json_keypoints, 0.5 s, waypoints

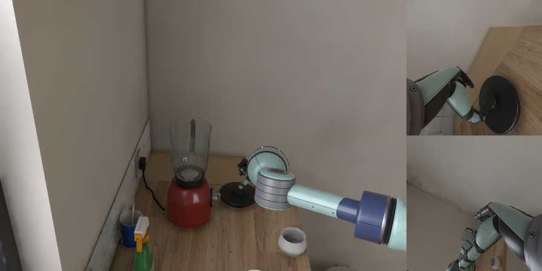R 421 -81 1399, -30 95 8, 95 31 -8, 96, tips 15 -12 123, 21 106 124, 4 106 125, -13 107 122. L 636 594 998, 8 50 -87, -100 6 -6, 45, tips 15 -6 124, 15 -88 125, 6 -44 74, -10 -40 67. Camera -649 676 1876, 88 5 -48, 7 -100 3
{"right": {"points": [457.4, -194.7, 1388.5, 366.1, -98.7, 1403.4, 476.0, -62.8, 1393.7], "thumb": [15.0, -11.9, 123.1], "index": [21.1, 105.6, 124.2], "middle": [4.0, 106.2, 125.3], "ring": [-12.5, 106.7, 121.6]}, "left": {"points": [626.4, 534.7, 1101.5, 603.4, 595.9, 995.8, 668.1, 592.3, 999.6], "thumb": [14.8, -5.7, 124.4], "index": [14.9, -87.6, 124.9], "middle": [5.9, -43.5, 74.0], "ring": [-9.9, -40.2, 66.6]}}

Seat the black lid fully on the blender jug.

{"right": {"points": [457.8, -194.6, 1388.3, 366.5, -98.6, 1403.2, 476.4, -62.7, 1393.5], "thumb": [14.9, -11.9, 123.1]}, "left": {"points": [626.4, 537.4, 1066.2, 603.3, 598.8, 960.6, 668.3, 595.1, 964.4], "thumb": [14.7, -4.9, 124.4], "middle": [5.8, -43.5, 73.9], "ring": [-9.9, -39.5, 66.1]}}
